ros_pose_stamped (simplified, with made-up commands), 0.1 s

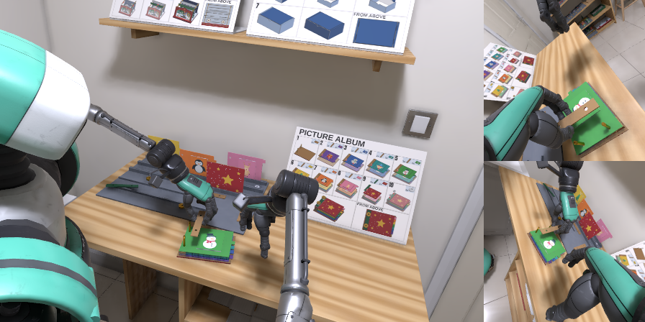R 482 19 168, -1 -2 -100, 6 100 -2, 86, tips 15 -4 124, 24 97 126, 6 97 125, -10 41 66, -21 39 60. L 428 240 81, 5 1 -100, -83 56 -3, 15, tips 15 -32 124, 24 -62 125, 6 -62 125, -10 -43 56, -22 -42 51. Base. Camera 147 -502 679, 42 78 -45, 89 -44 8
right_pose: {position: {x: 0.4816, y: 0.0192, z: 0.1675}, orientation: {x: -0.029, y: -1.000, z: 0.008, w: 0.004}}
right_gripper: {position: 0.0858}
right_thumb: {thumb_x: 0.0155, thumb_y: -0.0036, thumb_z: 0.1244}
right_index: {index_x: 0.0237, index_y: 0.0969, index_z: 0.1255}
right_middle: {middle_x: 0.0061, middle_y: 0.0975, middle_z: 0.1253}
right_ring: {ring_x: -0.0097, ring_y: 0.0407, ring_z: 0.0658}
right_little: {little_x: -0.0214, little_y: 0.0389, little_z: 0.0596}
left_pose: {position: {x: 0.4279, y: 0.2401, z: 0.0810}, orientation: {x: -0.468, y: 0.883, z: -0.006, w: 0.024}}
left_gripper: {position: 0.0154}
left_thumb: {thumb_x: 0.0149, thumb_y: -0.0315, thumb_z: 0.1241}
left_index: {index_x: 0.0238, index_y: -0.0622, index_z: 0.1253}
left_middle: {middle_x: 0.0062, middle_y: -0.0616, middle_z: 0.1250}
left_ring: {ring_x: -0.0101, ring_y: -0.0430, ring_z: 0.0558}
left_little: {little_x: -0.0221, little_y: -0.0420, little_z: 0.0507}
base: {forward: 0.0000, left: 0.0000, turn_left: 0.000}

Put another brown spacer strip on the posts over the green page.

right_pose: {position: {x: 0.4814, y: 0.0192, z: 0.1676}, orientation: {x: -0.029, y: -1.000, z: 0.009, w: 0.004}}
right_gripper: {position: 0.0855}
right_thumb: {thumb_x: 0.0155, thumb_y: -0.0035, thumb_z: 0.1244}
right_index: {index_x: 0.0237, index_y: 0.0971, index_z: 0.1255}
right_middle: {middle_x: 0.0060, middle_y: 0.0976, middle_z: 0.1253}
right_ring: {ring_x: -0.0098, ring_y: 0.0408, ring_z: 0.0659}
right_little: {little_x: -0.0209, little_y: 0.0392, little_z: 0.0597}
left_pose: {position: {x: 0.4171, y: 0.2443, z: 0.0770}, orientation: {x: -0.470, y: 0.882, z: -0.005, w: 0.022}}
left_gripper: {position: 0.0005}
left_thumb: {thumb_x: 0.0159, thumb_y: -0.0463, thumb_z: 0.1192}
left_index: {index_x: 0.0229, index_y: -0.0556, index_z: 0.1231}
left_middle: {middle_x: 0.0059, middle_y: -0.0549, middle_z: 0.1224}
left_ring: {ring_x: -0.0105, ring_y: -0.0434, ring_z: 0.0556}
left_little: {little_x: -0.0217, little_y: -0.0420, little_z: 0.0506}
base: {forward: 0.0000, left: -0.0001, turn_left: 0.000}
